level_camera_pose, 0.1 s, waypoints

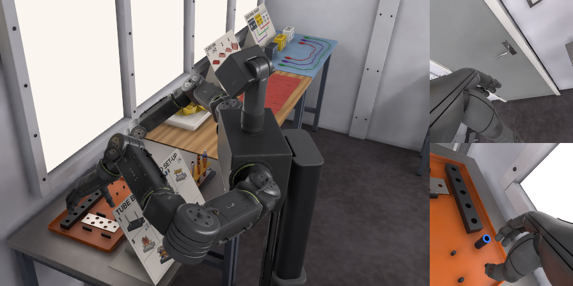R -367 1115 1546, -2 100 -4, -98 -3 -20, 36, tips 12 15 105, 20 63 106, 5 64 105, -9 34 56, -18 33 50. L -285 774 909, 0 100 0, 99 0 12, 81, tips 13 10 103, 18 -89 104, 3 -90 105, -11 -90 102, -24 -88 86. Base. Camera 2071, 2 53 85, 100 -4 0
R408779637498600496402497480036t500500500i500500500m500500500r500500500l500500500 L429693477500600500599500512081t500500500i500500500m500500500r500500500l500500500 B500500500

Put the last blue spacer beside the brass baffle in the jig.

R396788631500600500403500474035l500501500 B501500500
